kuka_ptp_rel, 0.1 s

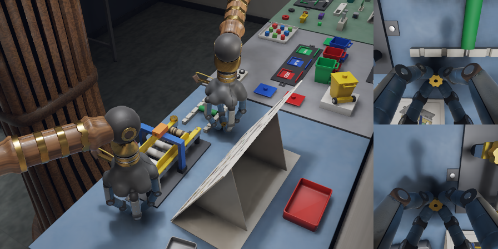R joints 70 55 -123 120 44 -84 18, 445 -208 31, 0 0 -100, 70 71 0, 19, tips 0 -20 179, 20 0 179, 0 19 178, -19 0 178. L joints 59 68 -126 116 52 -71 27, 479 218 30, 0 0 -100, -71 70 0, 19, tips 0 20 179, 19 0 179, 0 -19 178, -19 0 178. Torso joints 483. Base. Camera 917 -655 827, -43 64 -63, 84 54 -3

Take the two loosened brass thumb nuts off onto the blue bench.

R: PTP_REL {A1 -0.02, A2 -0.33, A3 -0.42, A4 -0.75, A5 -0.42, A6 0.56, A7 -0.20}
R: GRIP(4.5)
R: SET_index({index_x 1.0, index_y 0.4, index_z 1.1})
R: SET_middle({middle_x 0.3, middle_y 1.1, middle_z 1.1})
R: SET_ring({ring_x -1.0, ring_y 0.3, ring_z 1.0})
L: PTP_REL {A1 -0.02, A2 -0.37, A3 -0.32, A4 -0.60, A5 -0.34, A6 0.36, A7 -0.20}
L: GRIP(3.8)
L: SET_thumb({thumb_x 0.0, thumb_y 1.1, thumb_z 0.5})
L: SET_index({index_x 1.1, index_y 0.0, index_z 0.6})
L: SET_middle({middle_x -0.7, middle_y -1.2, middle_z 0.6})
L: SET_ring({ring_x -1.6, ring_y 0.1, ring_z 0.5})
